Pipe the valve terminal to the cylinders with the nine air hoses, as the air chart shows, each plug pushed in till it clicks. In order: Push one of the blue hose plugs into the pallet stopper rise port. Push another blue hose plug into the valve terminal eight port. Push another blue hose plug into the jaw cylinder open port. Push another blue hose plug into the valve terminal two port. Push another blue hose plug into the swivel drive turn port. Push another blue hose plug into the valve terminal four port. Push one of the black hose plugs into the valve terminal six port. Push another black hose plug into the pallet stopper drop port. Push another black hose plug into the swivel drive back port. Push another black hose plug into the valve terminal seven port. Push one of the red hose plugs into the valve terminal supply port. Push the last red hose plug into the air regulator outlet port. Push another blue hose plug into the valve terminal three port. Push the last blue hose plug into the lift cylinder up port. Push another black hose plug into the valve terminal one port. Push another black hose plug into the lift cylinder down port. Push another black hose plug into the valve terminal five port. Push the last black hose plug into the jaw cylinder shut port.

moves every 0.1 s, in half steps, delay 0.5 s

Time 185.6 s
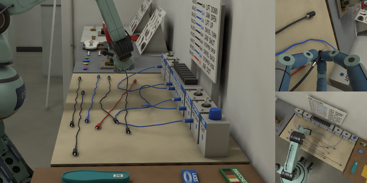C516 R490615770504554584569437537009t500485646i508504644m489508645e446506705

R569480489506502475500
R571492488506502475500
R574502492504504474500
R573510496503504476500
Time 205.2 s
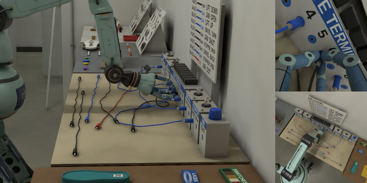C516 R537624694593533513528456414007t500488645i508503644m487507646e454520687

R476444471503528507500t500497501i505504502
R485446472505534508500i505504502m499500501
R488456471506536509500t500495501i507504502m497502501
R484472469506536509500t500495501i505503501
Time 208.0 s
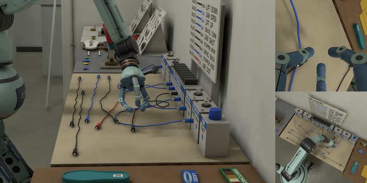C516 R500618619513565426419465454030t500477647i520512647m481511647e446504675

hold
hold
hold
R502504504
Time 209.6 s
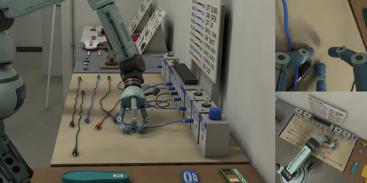C516 R498633614503567426415463463030t500477647i520512647m481511647e452517672

R499500513
R500500512
R500498512
R500498512
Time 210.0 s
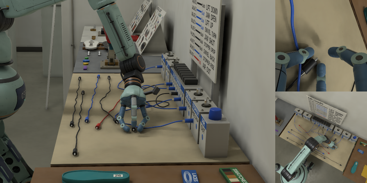C516 R498633617503567426415463463030t500477647i520512647m481511647e452517674

R500500512
R500500512
R500500512
R501500510
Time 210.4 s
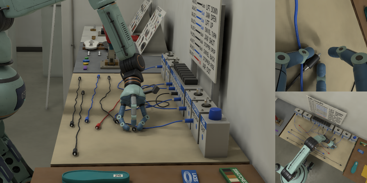C516 R498633619503567426415463463030t500477647i520512647m481511647e452517675

R501500510
R500500512
R498500511
R498500511
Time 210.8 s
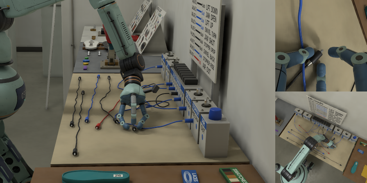C516 R498632622503567426415463463030t500477647i520512647m481511647e452516677

R500500512
R500500512
R500500512
R499498509
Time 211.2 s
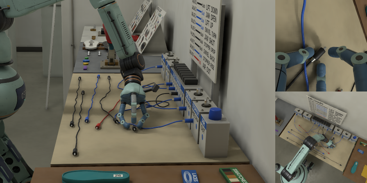C516 R498632625503567426415463463030t500477647i520512647m481511647e452516678

R501496503497500501500
R502496497493500500500
R502498494491500499500
R499500490491500499500
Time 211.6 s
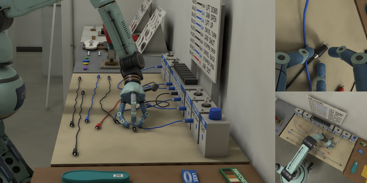C516 R498632627503567426415463463030t500477647i520512647m481511647e452516680

R499500490491500499500
R499500490491500499500t500503500i497498500m502499500
R502500489493500500500t500504498i495497498m505497498
R500500488493500500500t500503500i498499500m502499500
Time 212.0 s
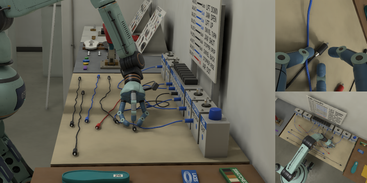C516 R498632627503564423415461464030t500477647i520512647m481511647e453517681

R500500488494500498500t500504499i495497498m506497498
R502502489496500500500t500500501i501500501m499500501
hold
Ri502501501
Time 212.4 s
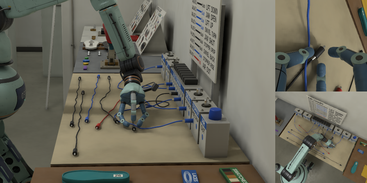C516 R498631625503560420415460467029t500477647i520511647m481511647e453518681

hold
hold
hold
hold
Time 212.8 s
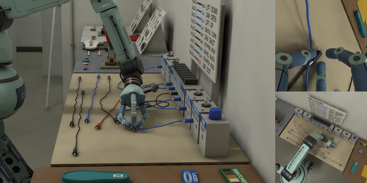C516 R498631623503556417415459468019t500482646i515509646m485509646e454520680

R498502499
R498504499498502499500
R498506499
R498504499500502500500
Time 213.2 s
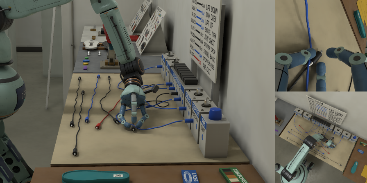C516 R498632623503556417415459469023t500481647i517510647m483510647e454521680

R498502499
hold
Rt500505500i496498500m504498500
hold
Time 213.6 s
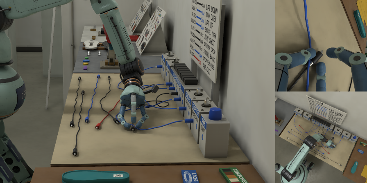C516 R498632623503556417414459469023t500481647i517510647m483510647e454521680

Rt500501499i498499499m502499499
Rt500505498i494497497m506497497
Ri495497498m506497497
Rm505497498
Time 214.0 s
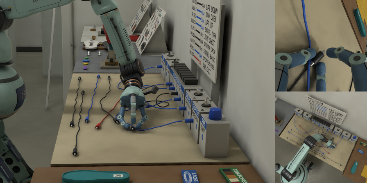C516 R498633622502556417414459470023t500480647i517510647m483510647e454522680

hold
Rm501499500
hold
hold
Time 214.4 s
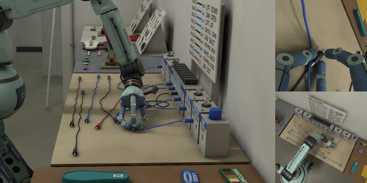C516 R498633622502556417414459470016t500483646i514508646m486508646e454522680

R499500494
R497498489
R497498482
R494498475m501499500
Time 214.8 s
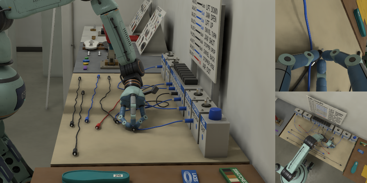C516 R498633622502556417414459470007t500487645i509505645m490507645e454522680

R492498467
R491498461t500499501i502501501m498500501
R492500464t500501500i499500500m501499500
R501500503
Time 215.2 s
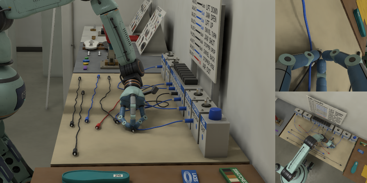C516 R498632621502556417414459470006t500488645i509505645m491506645e454521678

R504500517
Ri499499500
Rt500501500i499499500
hold
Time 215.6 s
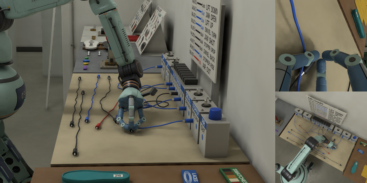C516 R496632613502556417414459470007t500488646i510505645m491505645e453521674

Rt500499502i502501502m497502502
Rt500500501i499500500m501500500
Rt500498501i503502502m497502502
R500496500i502501501m498501501
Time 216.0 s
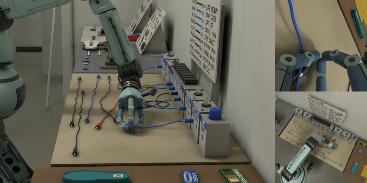C516 R496632615502556417414459470004t500489645i508505645m492505645e454521675

R500488500m498501501
R504488509500502500500
R512496522500504500500
R513502527502504501500
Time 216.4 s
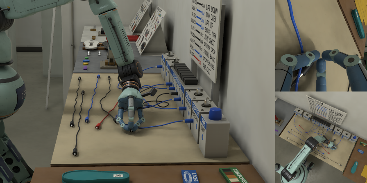C516 R496632615502556417414459470005t500489646i509505646m491505646e454521675

R506504525
R500502514
hold
hold
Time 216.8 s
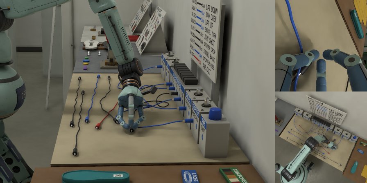C516 R496630615502556417414459470009t500487647i511506647m489506647e453520676

hold
R498504503498498499500
R496508507
R496510507
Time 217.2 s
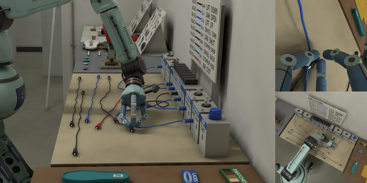C516 R498631620500556417414459472009t500487647i511506647m490506647e454521678

R498510503
R498508499
R499508497
hold
